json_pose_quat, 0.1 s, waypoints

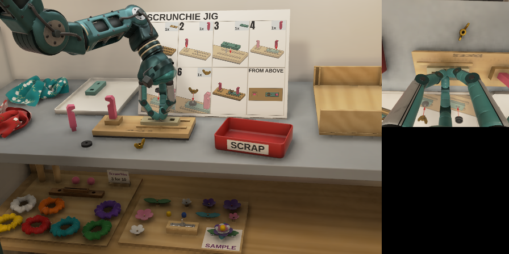R 456 -220 57, 0 0 -100, 40 92 0, 2, tips 0 -5 153, 10 6 153, -9 5 154. Camera -575 -635 541, 86 28 -43, 28 -96 -6
{"arm": {"position": [0.456, -0.220, 0.057], "rotation": [0.001, -0.203, -0.979, 0.000], "gripper": 0.002, "thumb": [0.000, -0.005, 0.153], "index": [0.010, 0.006, 0.153], "middle": [-0.009, 0.005, 0.154]}}

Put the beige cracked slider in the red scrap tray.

{"arm": {"position": [0.458, -0.226, 0.058], "rotation": [0.002, -0.149, -0.989, 0.000], "gripper": 0.000, "thumb": [0.000, -0.004, 0.152], "index": [0.007, 0.004, 0.152], "middle": [-0.004, 0.003, 0.152]}}
